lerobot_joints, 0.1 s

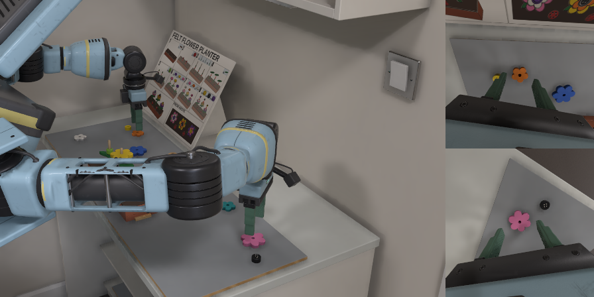R joints 131 55 -107 87 -83 82 -89, 560 -378 66, -1 0 -100, -86 -50 0, 68. L joints 121 28 -97 52 94 -85 3, 673 285 50, 0 0 -100, -35 -94 0, 54. Torso joints 354. Base. Camera -214 -1161 784, 59 68 -44, 76 -65 1
{"right_j1.pos": 131.4, "right_j2.pos": 55.2, "right_j3.pos": -107.4, "right_j4.pos": 87.5, "right_j5.pos": -83.3, "right_j6.pos": 82.0, "right_j7.pos": -89.4, "right_grip.pos": 62, "left_j1.pos": 121.0, "left_j2.pos": 27.9, "left_j3.pos": -96.6, "left_j4.pos": 52.0, "left_j5.pos": 94.3, "left_j6.pos": -84.9, "left_j7.pos": 3.2, "left_grip.pos": 49, "t1.pos": 354.0, "forward.pos": 0.0, "left.pos": 0.0, "turn_left.pos": 0.0}

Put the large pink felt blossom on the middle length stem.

{"right_j1.pos": 131.3, "right_j2.pos": 55.1, "right_j3.pos": -109.0, "right_j4.pos": 87.7, "right_j5.pos": -83.4, "right_j6.pos": 80.1, "right_j7.pos": -89.2, "right_grip.pos": 62, "left_j1.pos": 121.0, "left_j2.pos": 27.9, "left_j3.pos": -96.6, "left_j4.pos": 52.0, "left_j5.pos": 94.3, "left_j6.pos": -85.0, "left_j7.pos": 3.2, "left_grip.pos": 49, "t1.pos": 353.9, "forward.pos": 0.0, "left.pos": 0.1, "turn_left.pos": 0.0}
